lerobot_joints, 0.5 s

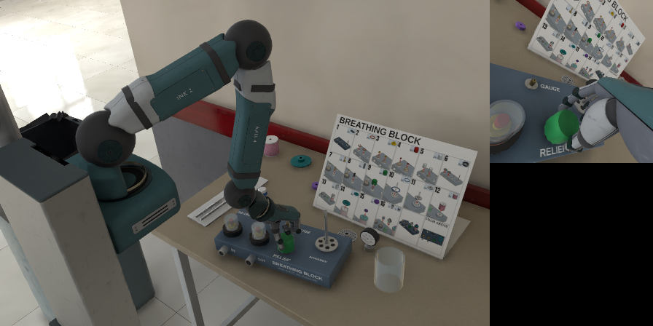R joints 27 63 133 -54 0, 397 -154 94, 0 0 -100, 89 -45 0, 16, tips -4 24 125, 33 66 126, 6 44 69. Torso joints 871. Base. Camera -354 -816 996, 58 61 -54, 66 -74 -12
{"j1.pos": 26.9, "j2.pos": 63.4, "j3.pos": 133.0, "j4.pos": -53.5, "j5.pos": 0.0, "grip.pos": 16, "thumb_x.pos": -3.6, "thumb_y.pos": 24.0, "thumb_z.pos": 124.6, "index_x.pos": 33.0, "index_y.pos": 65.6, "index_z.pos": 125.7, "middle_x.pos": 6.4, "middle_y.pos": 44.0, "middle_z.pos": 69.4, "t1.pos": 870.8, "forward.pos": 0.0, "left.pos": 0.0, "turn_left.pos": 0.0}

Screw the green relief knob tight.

{"j1.pos": 26.9, "j2.pos": 63.3, "j3.pos": 133.0, "j4.pos": -53.5, "j5.pos": -0.1, "grip.pos": 7, "thumb_x.pos": 13.9, "thumb_y.pos": 28.5, "thumb_z.pos": 123.8, "index_x.pos": 18.6, "index_y.pos": 60.8, "index_z.pos": 123.8, "middle_x.pos": 6.4, "middle_y.pos": 43.9, "middle_z.pos": 68.7, "t1.pos": 870.8, "forward.pos": 0.0, "left.pos": 0.0, "turn_left.pos": 0.0}
